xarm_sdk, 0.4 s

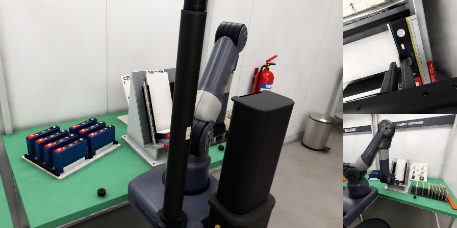R 343 -197 147, 90 -3 -43, -43 2 -90, 10. Base. Camera -506 548 704, 71 -58 -40, -60 -80 8
arm.set_servo_cartesian([343.0, -197.4, 147.0, -115.7, 0.3, -91.9])
arm.set_gripper_position(74)
base.move(0.0, 0.0, 0.0)

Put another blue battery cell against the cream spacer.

arm.set_servo_cartesian([318.7, -197.1, 157.7, -115.6, 0.3, -91.9])
arm.set_gripper_position(76)
